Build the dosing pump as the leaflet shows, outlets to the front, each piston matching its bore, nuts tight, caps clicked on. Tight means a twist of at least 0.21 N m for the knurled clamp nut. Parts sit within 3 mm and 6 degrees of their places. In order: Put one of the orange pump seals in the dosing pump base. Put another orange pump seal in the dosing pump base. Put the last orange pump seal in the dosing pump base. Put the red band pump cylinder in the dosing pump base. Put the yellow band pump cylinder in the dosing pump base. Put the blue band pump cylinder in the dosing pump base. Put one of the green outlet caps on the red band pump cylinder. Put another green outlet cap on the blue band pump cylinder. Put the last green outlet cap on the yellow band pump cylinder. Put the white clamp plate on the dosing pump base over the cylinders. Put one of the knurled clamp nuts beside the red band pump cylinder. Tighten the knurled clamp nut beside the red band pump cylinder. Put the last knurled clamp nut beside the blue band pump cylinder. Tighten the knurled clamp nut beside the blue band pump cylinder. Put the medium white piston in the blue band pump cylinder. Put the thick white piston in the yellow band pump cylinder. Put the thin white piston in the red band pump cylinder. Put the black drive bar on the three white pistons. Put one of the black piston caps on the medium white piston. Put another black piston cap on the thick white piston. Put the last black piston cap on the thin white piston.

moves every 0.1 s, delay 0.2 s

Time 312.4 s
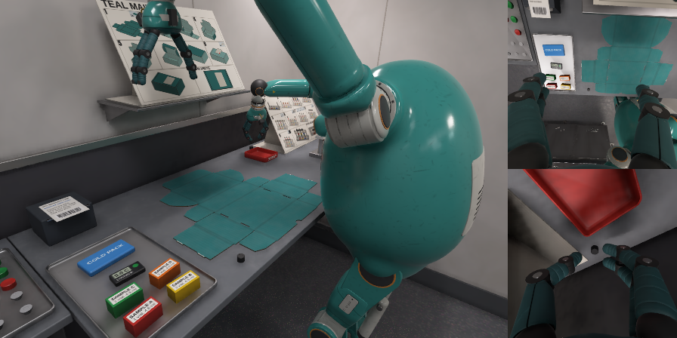C522 R498594577491596526405500468030t500476645i512523647m488523647e578537557 L450513425501600500562499578126t500575645i512426647m488426647e500467371

hold
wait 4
R498510503
R495519506499500500500
R494521510
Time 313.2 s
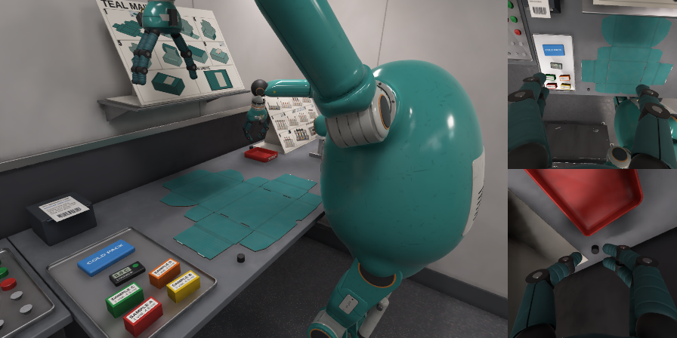C522 R498594577491596527405500468030t500476645i512523647m488523647e579537557 L450513425501600500562499578126t500575645i512426647m488426647e500467371

R494516513
R495515514
R496514513
R496512510
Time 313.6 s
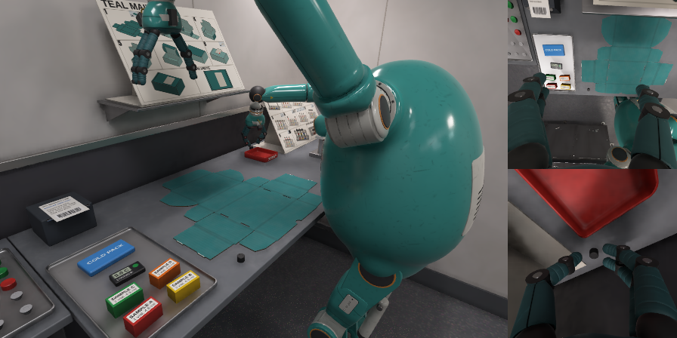C522 R496602581491596526405500468030t500476645i512523647m488523647e576540555 L450513425501600500562499578126t500575645i512426647m488426647e500467371

R497509508t500504500i500496500m500495500
R498505504t500505500i500495500
R499502501i500495500m500495500
Rt500505500i500495500m500494500
